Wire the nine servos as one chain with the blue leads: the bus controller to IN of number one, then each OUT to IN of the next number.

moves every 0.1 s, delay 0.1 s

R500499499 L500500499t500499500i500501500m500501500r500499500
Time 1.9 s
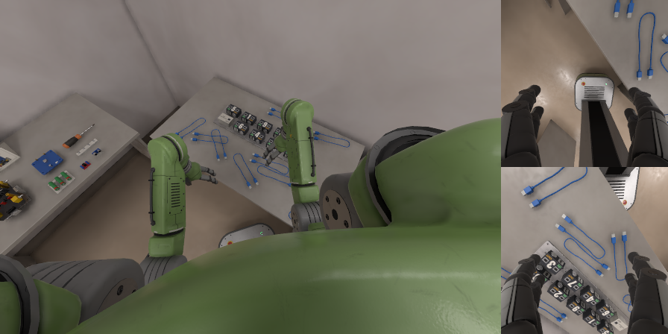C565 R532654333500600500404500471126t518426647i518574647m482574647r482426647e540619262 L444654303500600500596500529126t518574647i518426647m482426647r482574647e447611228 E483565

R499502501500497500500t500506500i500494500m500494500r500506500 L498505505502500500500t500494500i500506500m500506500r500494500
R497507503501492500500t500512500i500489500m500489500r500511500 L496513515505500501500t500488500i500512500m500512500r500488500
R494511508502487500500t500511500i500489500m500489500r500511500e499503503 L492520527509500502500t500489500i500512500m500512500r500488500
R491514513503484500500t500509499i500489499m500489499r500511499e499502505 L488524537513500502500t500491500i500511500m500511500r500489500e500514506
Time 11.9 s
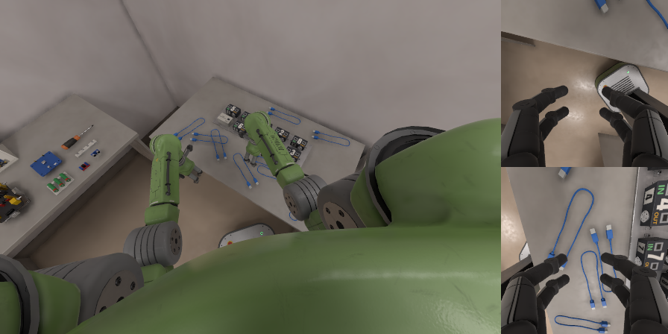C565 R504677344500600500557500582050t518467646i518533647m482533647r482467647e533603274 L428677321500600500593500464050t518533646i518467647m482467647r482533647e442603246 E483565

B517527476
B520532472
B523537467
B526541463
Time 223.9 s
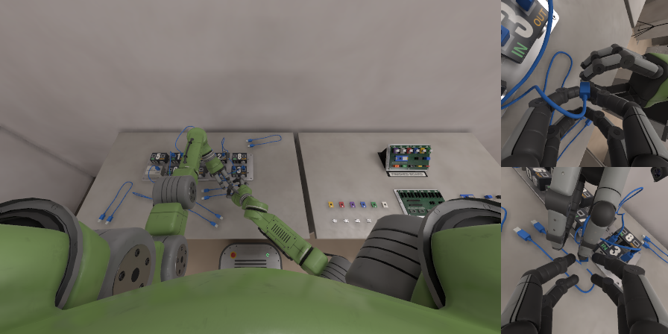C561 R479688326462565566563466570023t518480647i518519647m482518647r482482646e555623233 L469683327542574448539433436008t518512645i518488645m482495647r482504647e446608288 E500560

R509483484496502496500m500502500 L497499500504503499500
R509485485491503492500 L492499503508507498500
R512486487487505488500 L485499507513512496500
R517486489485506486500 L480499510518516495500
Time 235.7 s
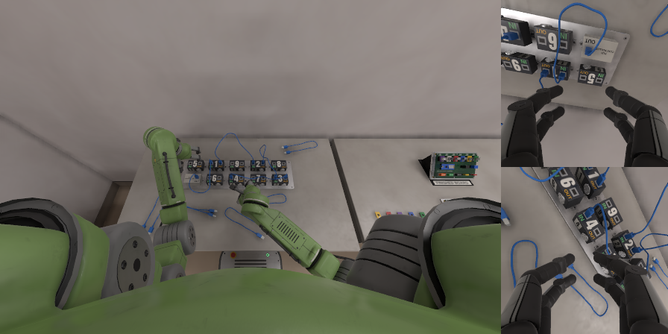C561 R496677315489584554547457577027t518479647i518522647m482522647r482479647e558616230 L429661351500594535402507482061t519537647i518461647m482462647r482538647e444629260 E500560

R516496490513479485500 L539510477495475492500t500488500i500512500m500512500r500488500
R515496490513480485500 L538512477495475492500t500489500i500513500m500512500r500488500
R514495490513480484500 L538512478494475492500t500491497i500513497m500512497r500488497
R514495491513481483500 L538511477494475492500t500497500i500502500m500502500r500498500
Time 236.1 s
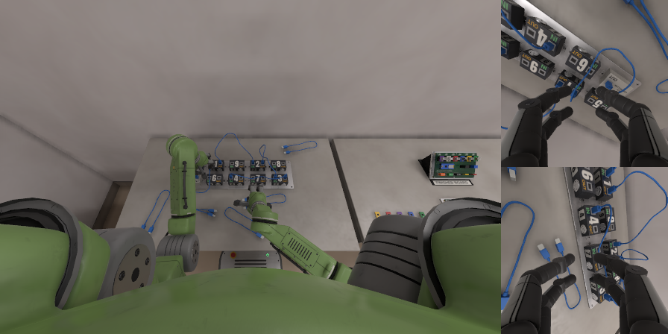C561 R501675312488576564515438577027t518479647i518522647m482522647r482478647e568615225 L443665343499596529414514451036t519525647i518473647m482474647r482526647e447629252 E500560

R513495491513482482500 L538512477495475492500t500495499i500506499m500505499r500495499
R513495490514483482500 L539512476495474493500t500488497i500516495m500515495r500485495
R513495490514484481500 L540512476494474494500t500501500i500500501m500500501r500500501
R513494489513485480500 L540513476494474494500i500495501
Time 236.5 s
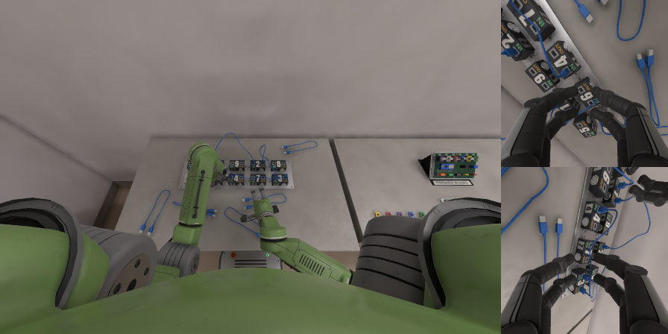C561 R508672308488564576472425559027t518479647i518522647m482522647r482478647e579617221 L462671331500598520445516418011t519514645i518487644m482487644r482514644e449627245 E500560

R512494489513485480500 L538515477495474495500m500491503r500509503
R510495490513486481500 L537520477495474495500
R509496491512489482500 L535526478494474495500
R506497494508493487500e508499512 L531533481494473496500e502506503
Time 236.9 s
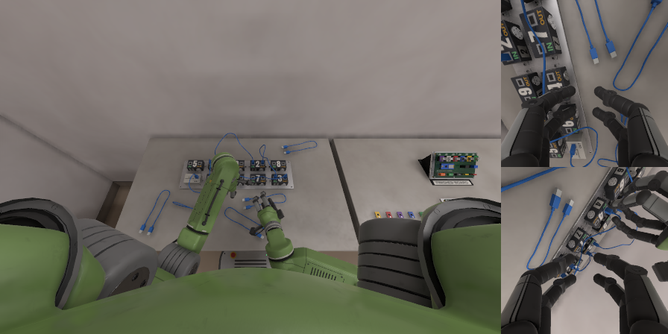C561 R512669303487552584439429535027t518479647i518522647m482522647r482478647e589616225 L479679321500599512482512402027t519522646i518479646m482479647r482521647e448626243 E500560

R503498497504496493500 L525537484495474497500
Re506517503 L515532490497483498500
Re504518501 L506523496499493498500
Re503519500 L500514499
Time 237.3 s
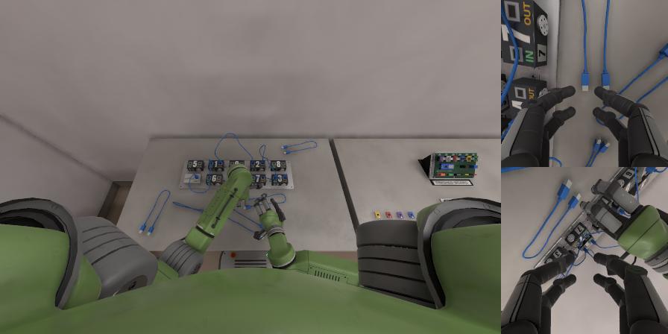C561 R514669302488549586431433528027t518479647i518522647m482522647r482478647e593616229 L488693315499600506513506401028t519522646i518478646m482479647r482522647e449628244 E500560

L499507499500500499500
hold
hold
hold
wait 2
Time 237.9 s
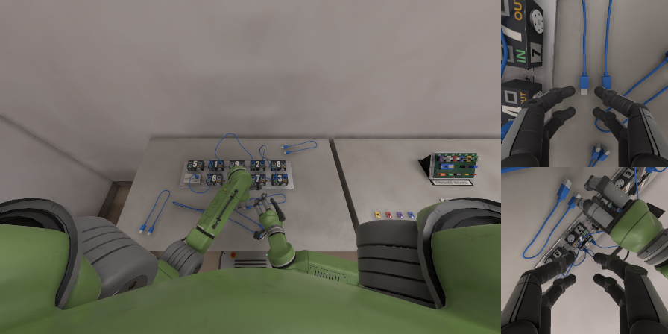C561 R514669302488549586431433528027t518479647i518522647m482522647r482478647e593616229 L488696315500600506513505401028t519522646i518478646m482479647r482522647e449629245 E500560

R498500499 L499501500
hold
R499500500 L499500500
Re504518499
Re504517500
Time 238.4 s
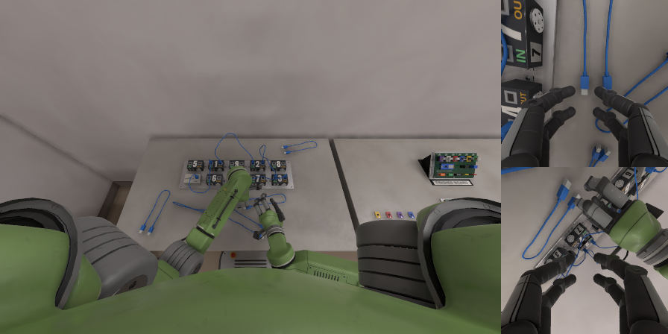C561 R514669302488549586431433528027t518479647i518522647m482522647r482478647e592616229 L488697315500600506513505401028t519522646i518478646m482479647r482522647e450629245 E500560

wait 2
L499506500497500500500
L499512501494499500500
L499514501
L499513501
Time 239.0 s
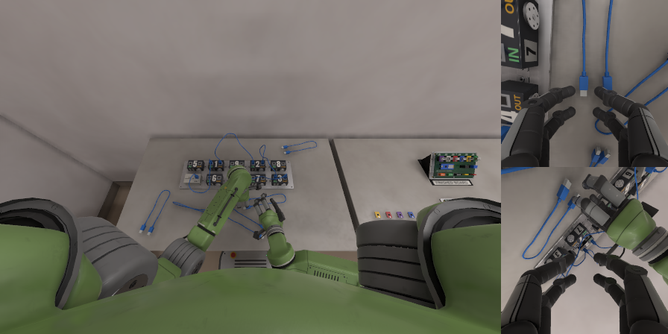C561 R514669302488549586431433528027t518479647i518522647m482522647r482478647e593616229 L488699315500600501514501401028t519522646i518478646m482479647r482522647e451629247 E500560

L499510500
L499506499
hold
L500501499
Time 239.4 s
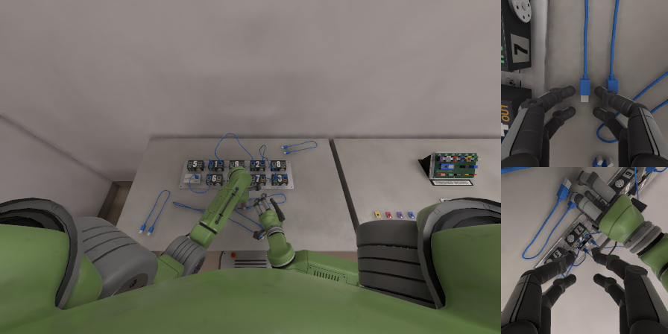C561 R514669302488549586431433528027t518479647i518522647m482522647r482478647e592616229 L487704315500600500514500401028t519522646i518478646m482479647r482522647e451630248 E500560

Lt500498500i500502500m500503500r500497500
Lt500496500i500504500m500505500r500495500
Lt500496500i500504500
Lt500496500i500504500m500505500r500495500
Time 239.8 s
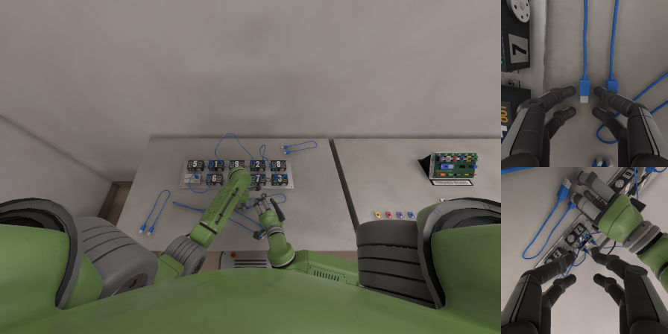C561 R514669302488549586431433528027t518479647i518522647m482522647r482478647e592616229 L488704315500600500514500401026t519521646i518479646m482479646r482521646e451630248 E500560

Lt500496500i500504500m500505500r500495500
Lt500496500i500504500m500505500r500495500
Lt500496500i500504500m500505500r500495500
Lt500496500i500504500m500505500r500495500
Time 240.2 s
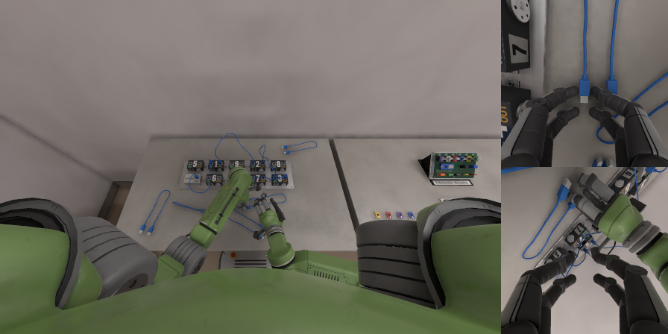C561 R514669302488549586431433528027t518479647i518522647m482522647r482478647e592616229 L488704315500600500514500401015t519515646i518484646m482486647r482514646e451630248 E500560

Lt500501500i500499500m500505500r500495500
Li500499500m500505500r500495500
Lm500505500r500495500
Lm500505500r500495500
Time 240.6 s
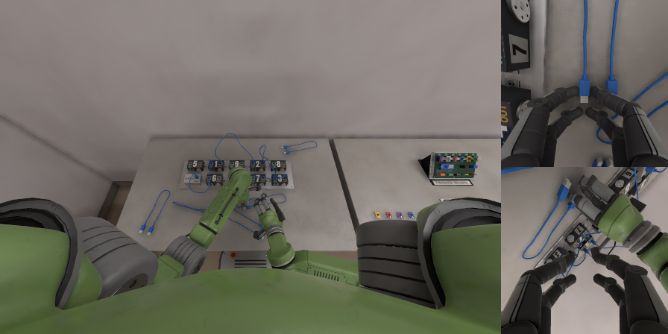C561 R514669302488549586431433528027t518479647i518522647m482522647r482478647e592616229 L488704315500600500514500401014t519515647i518485647m482491647r482509647e451630248 E500560

Lt500488495i500517493m500515492r500485492
Lt500476488i500533482m500530480r500470480
Lt500469482i500542471m500540468r500460468
Li500541472
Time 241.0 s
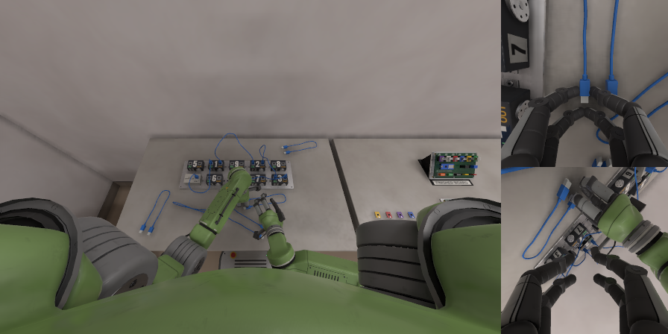C561 R514669302488549586431433528027t518479647i518522647m482522647r482478647e592616229 L488704315500600500514500401010t519512646i518487646m482495646r482505646e451630248 E500560

Lm500538470r500462470
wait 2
L499488500500501499500
L499477500499502497500
L497474501497505493500
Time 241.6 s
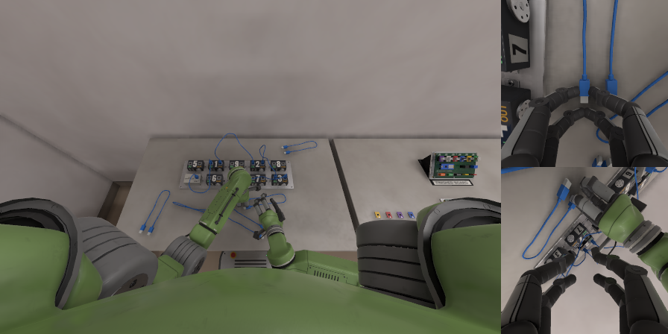C561 R514669302488549586431433528027t518479647i518522647m482522647r482478647e592616229 L488702315501600500513500401008t519511645i518487645m482495645r482505645e451630248 E500560

L494476501496508488500
L491477502496510485500
L489478503496511485500
L485481502496510485500
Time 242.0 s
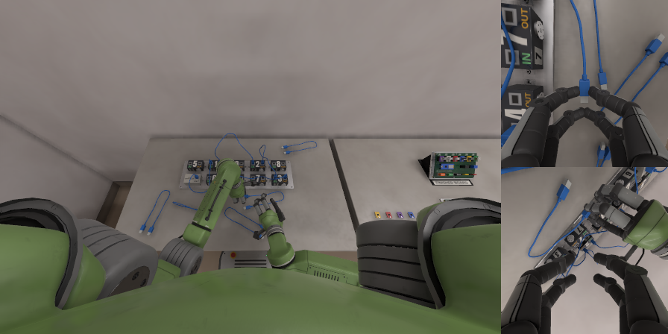C561 R514669302488549586431433528027t518479647i518522647m482522647r482478647e592616229 L486693316514599496504495400008t519511645i518487645m482495645r482505645e450628247 E500560

R498500500 L481485502497510484500
R490502505497497501500e492507489 L478491502497510484500
R479504510494495502500 L475496503498509484500
R469505516492492503500 L473500502499509484500
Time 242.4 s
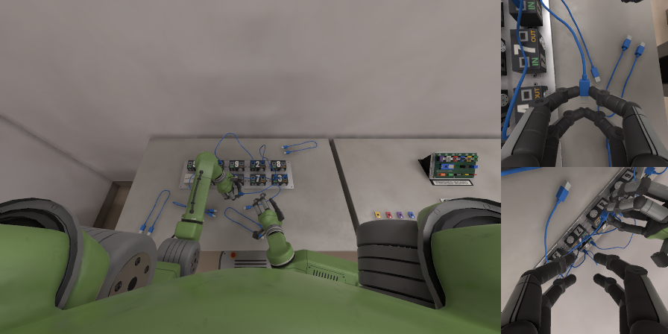C561 R512669303486550585431433528027t518479647i518522647m482522647r482478647e591617227 L479684317538591486485491402008t519511645i518487645m482495645r482505645e448626249 E500560

R462506520490490505500 L473503502499509484500
R460507522490489506500 L473506502499508484500
R460507522490488506500 L475506502500508484500
R460507522490488506500 L480505502501506487500
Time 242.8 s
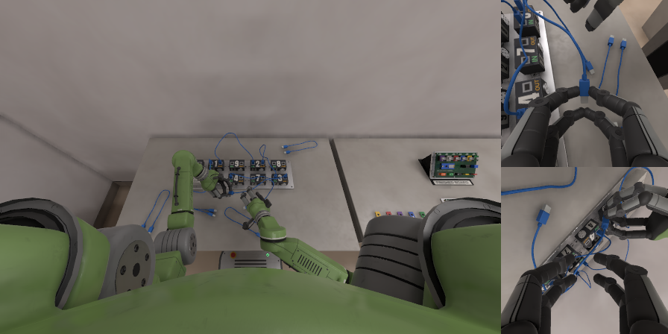C561 R497672311472560575431433528027t518479647i518522647m482522647r482478647e576622221 L468685318557579478470495405008t519511645i518487645m482495645r482505645e446625256 E500560

R461506521491488507500 L486503501501504491500
R468505516493490506500 L493502500
R478503510495492505500
R489502504
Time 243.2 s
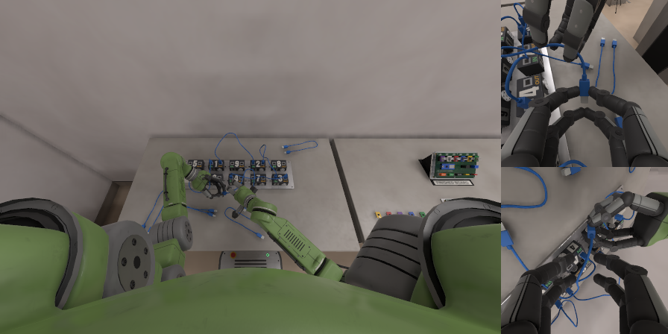C561 R481675320456565562433430526027t518479647i518522647m482522647r482478647e562626226 L462686318567570475464501407008t519511645i518487645m482495645r482505645e442625262 E500560

hold
R500500498499499500500
L501499499500501500500
hold
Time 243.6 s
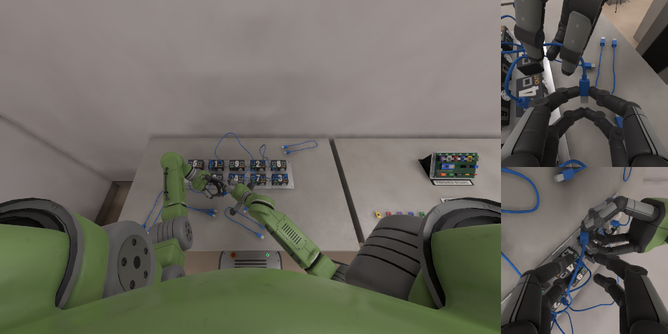C561 R477676322452565559434429525027t518479647i518522647m482522647r482478647e559627228 L462686318566571475464501407008t519511645i518487645m482495645r482505645e442625262 E500560

hold
hold
hold
hold
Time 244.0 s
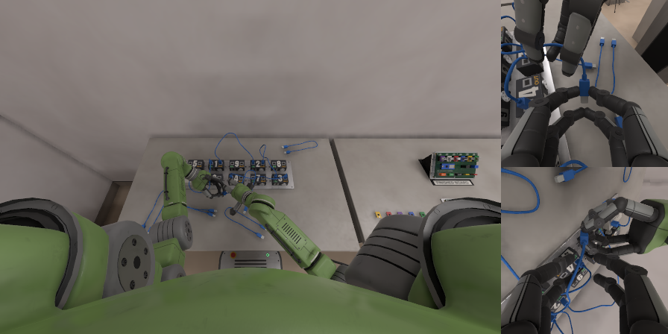C561 R477676321452566558434429525027t518479647i518522647m482522647r482478647e559627228 L462686318566570474463501407008t519511645i518487645m482495645r482505645e442625262 E500560

R501499498 L501499498
hold
hold
hold
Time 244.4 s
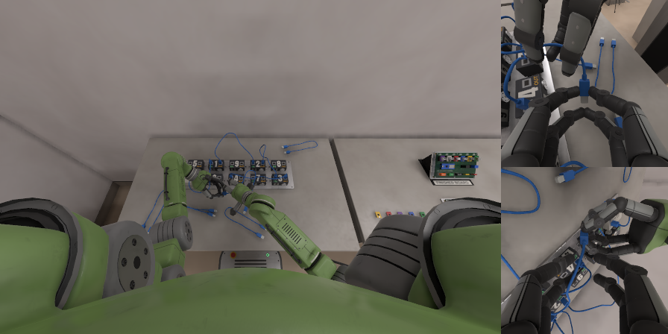C561 R478675321452566558434429525027t518479647i518522647m482522647r482478647e559627228 L462686318566570474463501407008t519511645i518487645m482495645r482505645e442625262 E500560

hold
hold
hold
hold
hold
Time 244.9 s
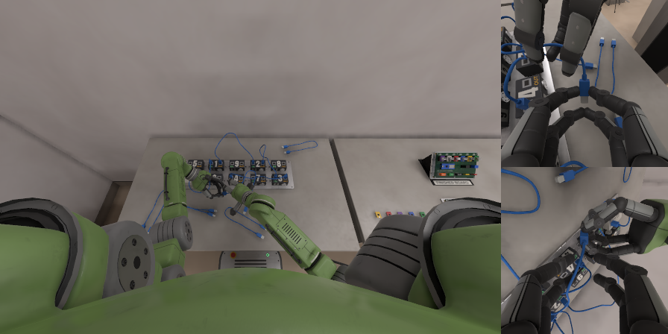C561 R478675321452566558434429525027t518479647i518522647m482522647r482478647e559627228 L462686318566570474463501407008t519511645i518487645m482495645r482505645e442625262 E500560

hold
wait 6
R496503498500500501500
R491507497499500502500
R488509495
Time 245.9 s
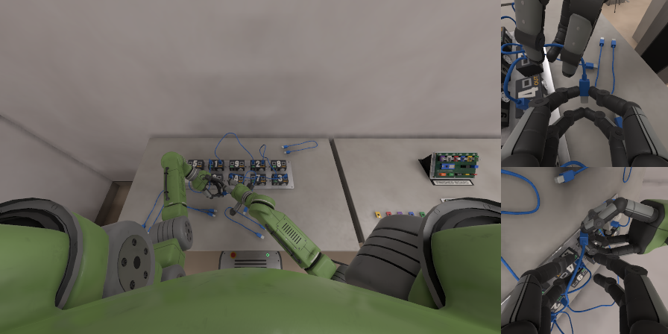C561 R477676321452565558434429525027t518479647i518522647m482522647r482478647e559627228 L462686318566570474463501407008t519511645i518487645m482495645r482505645e442625262 E500560

R488509494
R491507495
R494504496
R497502496
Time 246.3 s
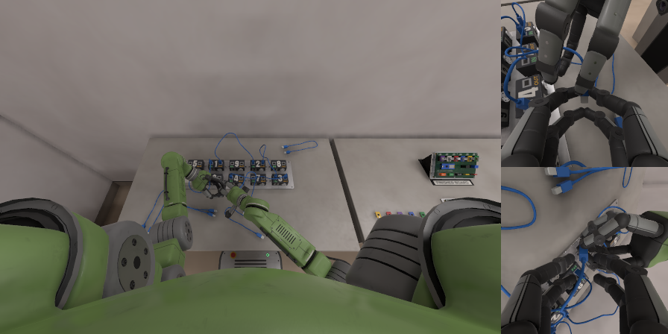C561 R472680320451565558435428526027t518479647i518522647m482522647r482478647e558628230 L462686318566570474463501407008t519511645i518487645m482495645r482505645e442625262 E500560

hold
hold
Rt500503500i500497500m500497500r500503500
Rt500505500i500495500m500495500r500506500
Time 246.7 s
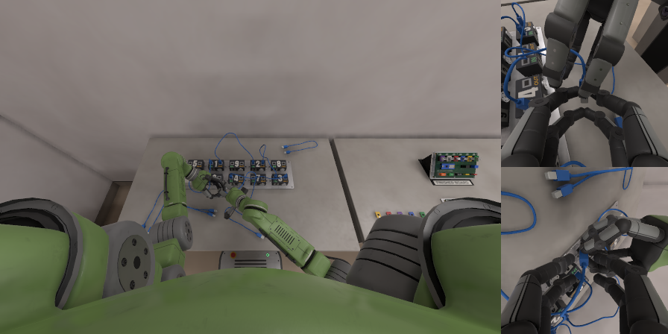C561 R471680319451565558435428525027t518479647i518522647m482522647r482478647e558628231 L462686318566570474463501407008t519511645i518487645m482495645r482505645e442625262 E500560

Rt500505500i500495500m500495500
Rt500505500i500495500m500495500r500506500
Rt500505500i500495500m500495500r500506500
Rt500505500i500495500m500495500r500506500
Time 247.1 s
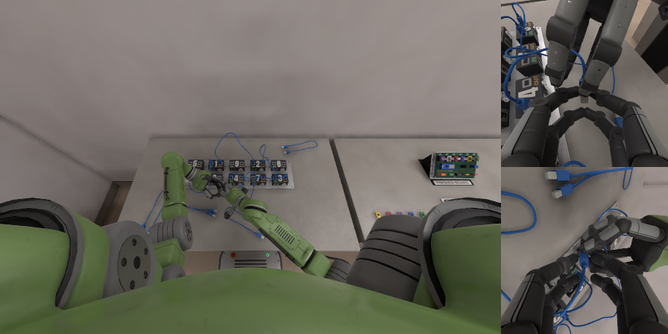C561 R471680319451565558435428525015t518485647i518516647m482516647r482485647e558628231 L462686318566570474463501407008t519511645i518487645m482495645r482505645e442625262 E500560

Rt500505500i500495500m500494500r500506500
Rt501500500i500498500m500494500r500506500
Ri500500499m500494500r500506500
Rt500499499i500500499m500494499r500505499
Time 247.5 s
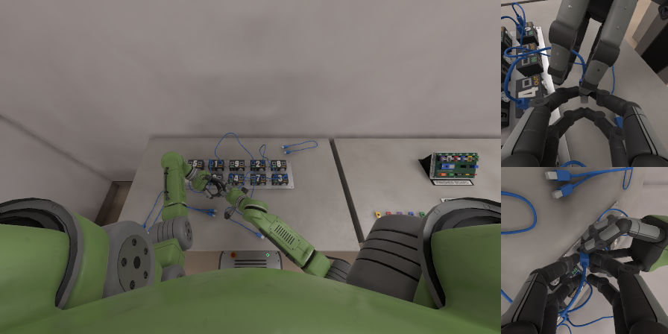C561 R471680319451565558435428525011t519487647i518514647m482509647r482492647e558628231 L462686318566570474463501407008t519511645i518487645m482495645r482505645e442625262 E500560

Rt500508497i500490496m500492496r500509496
Rt500520491i500473487m500476486r500524485
Rt500530483i500460474m500464473r500537472
R500499499t500531480i500458470m500461469r500539468
Rt500531481m500462471r500538470
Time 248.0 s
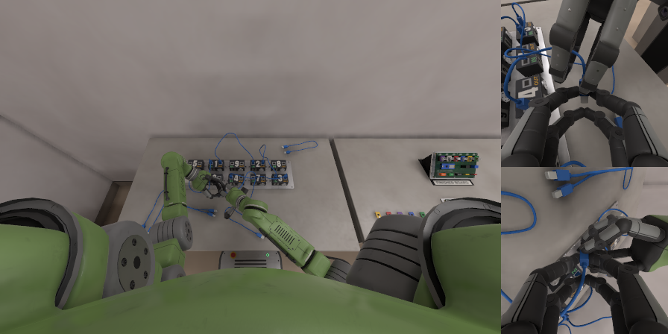C561 R471681319451565558435428525006t519489646i518511646m482505645r482496645e558628231 L462686318566570474463501407008t519511645i518487645m482495645r482505645e442625262 E500560

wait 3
Lt500485493i501523489m500522488r500479488
Lt499500500i500501500m500501500r500499500
Lt500501500i500499500m500499500r500501500
Lt500501500i500499500m500499500r500501500
Lt500501499i500499499m500499499r500501499
Lt500502499i500498499m500498499r500502499
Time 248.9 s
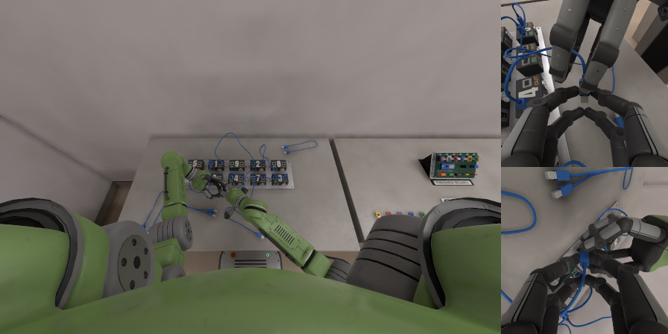C561 R471681319451565558435429525006t519489646i518511646m482505645r482496645e558628231 L462686318566570474463501407013t519514646i518485646m482493646r482507646e442625262 E500560

Lt500506500i500495500m500491500r500509500
Lt500506501i500495501m500490501r500510501
Lt500503501i500497501m500491501
Lt500499501i500500501
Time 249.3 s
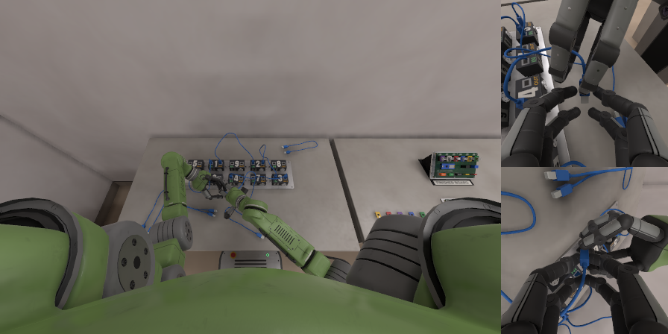C561 R471680319451565558435428525006t519489646i518511646m482505645r482496645e558628231 L462686318566570474463501407023t519520646i518481646m482485646r482515646e442625262 E500560

L496495501t500501500i500498500m500495500r500505500
L488487504t500502500i500498500
R502498500498502500500 L484482505502499503500m500497500
R504496501495504499500 L485482504505497507500
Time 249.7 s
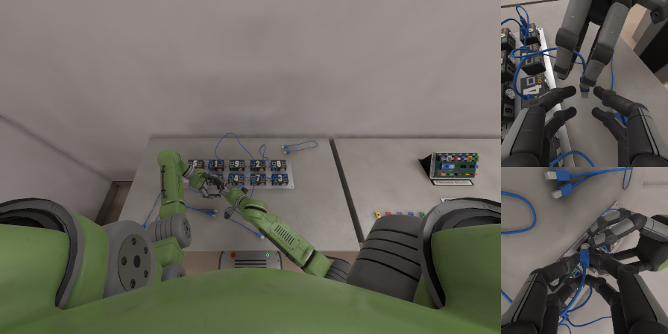C561 R471680319451566557435429526006t519489646i518511646m482505645r482496645e558628231 L459683320566571475463501407026t519521646i518479646m482480646r482520646e441623263 E500560

R507493503490508496500 L484484503509495512500
R512489505483514494500 L479485502513494516500
R515486506480518492500 L476488501513494516500
R515485506479520491500 L479493499510495512500
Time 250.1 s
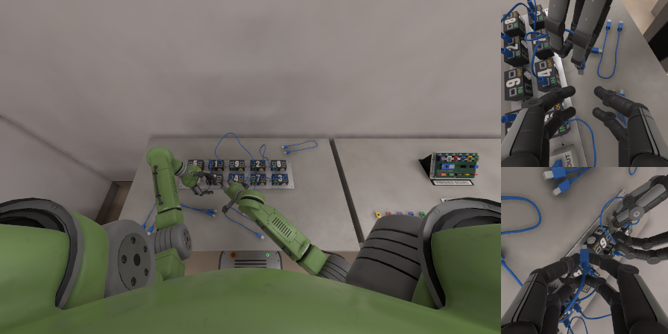C561 R475678321464578551437439549006t519489646i518511646m482505645r482496645e554627234 L450676322552585492470509405027t519521646i518479646m482479646r482521646e443623256 E500560

R515486507480522490500 L486498499506497508500
R515486508482522489500 L494500499
R516487508484523488500
R517489507485523487500 L501500500500500500500
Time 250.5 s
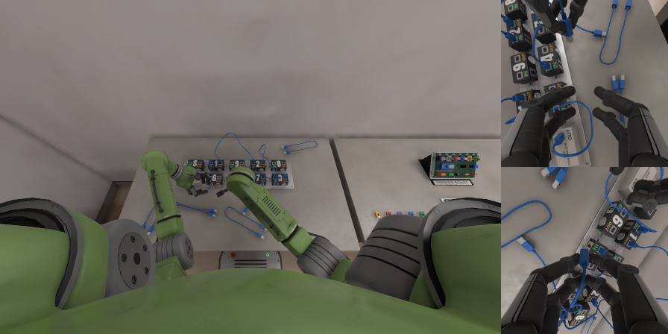C561 R483672323489593534451465580006t519489646i518511646m482505645r482496645e544621245 L445675322544590500472514405027t519521646i518479646m482479646r482521646e445624250 E500560

R515495506486524485500
R510504504488524484500
R505511505490524484500
R501514507492523483500
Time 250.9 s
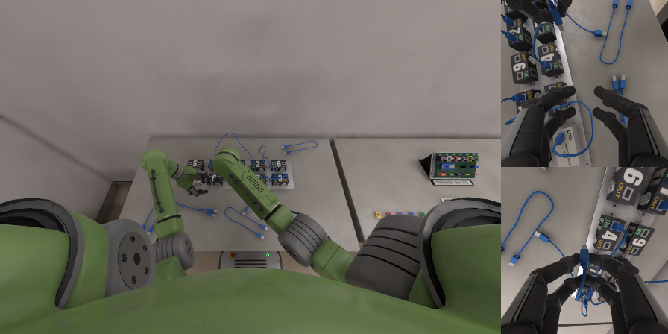C561 R489673325519597514479490597006t519489646i518511646m482505645r482496645e531614258 L445676322544590500473514405027t519521646i518479646m482479646r482521646e445624250 E500560

R500515517495518486500 L500499499
R500518532497511492500
R501516537499505497500
R501509531
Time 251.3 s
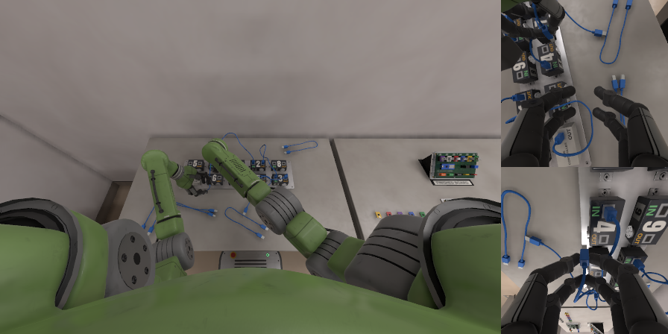C561 R490680335537593499501500600006t519489646i518511646m482505645r482496645e517608275 L445676322544590500473514405027t519521646i518479646m482479646r482521646e446624250 E500560

R501504518
R501502507
R501501500
R501501499
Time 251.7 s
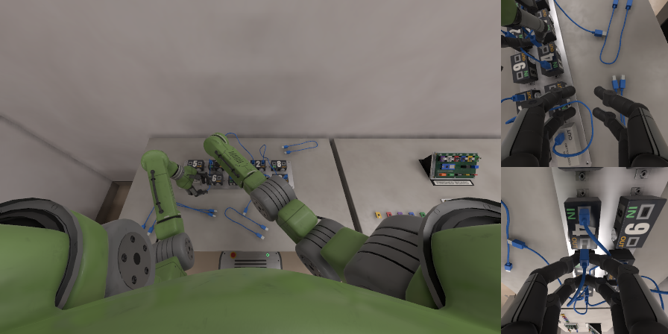C561 R490682342537593499501500600006t519489646i518511646m482505645r482496645e513606283 L445675321544590500473514405027t519521646i518479646m482479646r482521646e445624249 E500560

hold
hold
R501500500
hold
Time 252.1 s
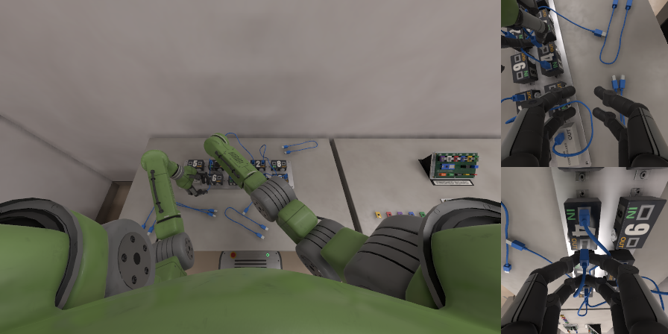C561 R490683342537593500501500600006t519489646i518511646m482505645r482496645e514607283 L445675322544590500473514405027t519521646i518479646m482479646r482521646e445624250 E500560

hold
hold
hold
R500502500500499499500
R500505500499499498500
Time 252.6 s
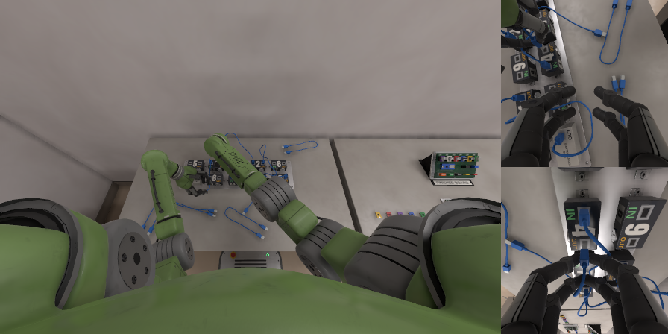C561 R490683342537593500501499600006t519489646i518511646m482505645r482496645e514607283 L445675322544590500473514405027t519521646i518479646m482479646r482521646e445624250 E500560

R500505500
R501504499
R503504499
R503504499
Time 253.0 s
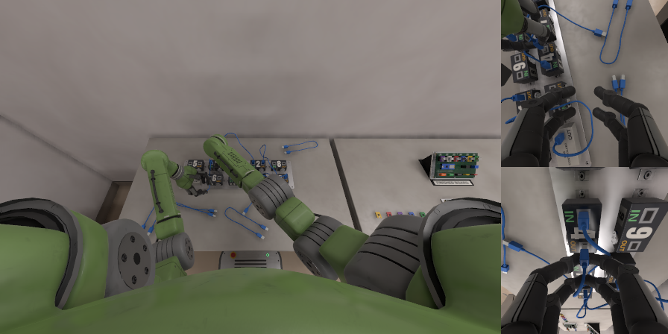C561 R490685342539592499500501600006t519489646i518511646m482505645r482496645e512607284 L445676322544590500473514405027t519521646i518479646m482479646r482521646e445624249 E500560

R502504499
R501505499
R501508499
R502510498
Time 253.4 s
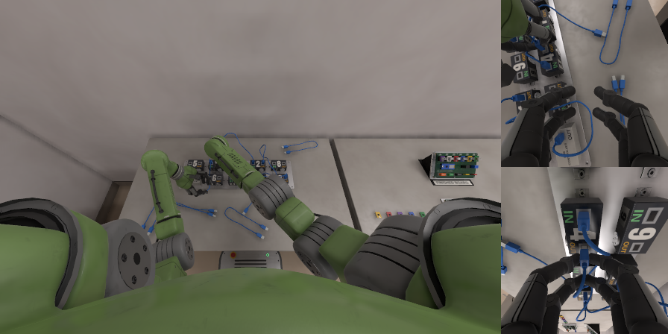C561 R490687343539592500500500600006t519489646i518511646m482505645r482496645e512607285 L445675322544590500472514405027t519521646i518479646m482479646r482521646e445624250 E500560

R502509498
R503511498
R504511498
R504509498
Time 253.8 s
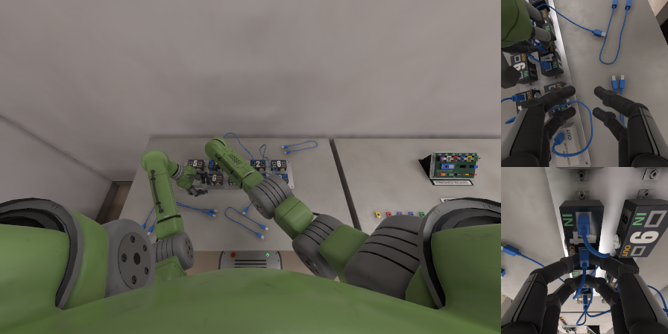C561 R490689343538592500500500600006t518490646i518511645m482505645r482496645e512608286 L445675322544590500473514405027t519521646i518479646m482479646r482521646e445624250 E500560

R503509498
hold
R503505498
R502502498
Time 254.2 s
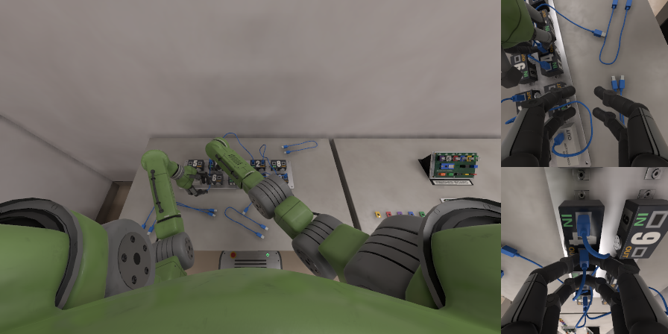C561 R490689344538593500500500600005t518489646i518511645m482505645r482496645e512608286 L445675322544590500472514405027t519521646i518479646m482479646r482521646e445625251 E500560

R502500499
R501498498
R501497498
hold
